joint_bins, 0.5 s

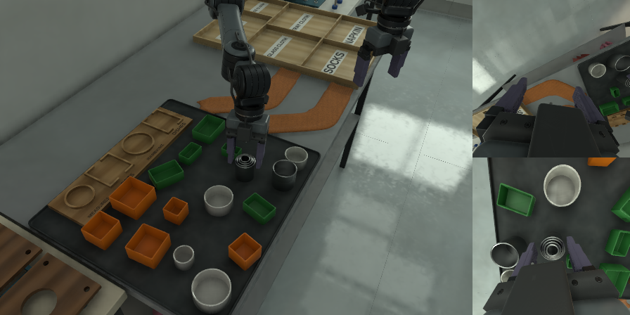R joints -11 4 17 101 -15 -80 37, 387 -384 71, 16 -12 -98, -60 -80 0, 61. L joints 13 -6 -43 101 11 -115 33, 390 -38 231, 0 0 -100, 0 -100 0, 94. Torso joints 595. Base. Camera 992 -665 744, -65 28 -71, 39 92 0

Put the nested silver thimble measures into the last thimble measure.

128 128 128 127 128 129 128 119 128 128 128 128 128 128 128 255 128 128 128 128
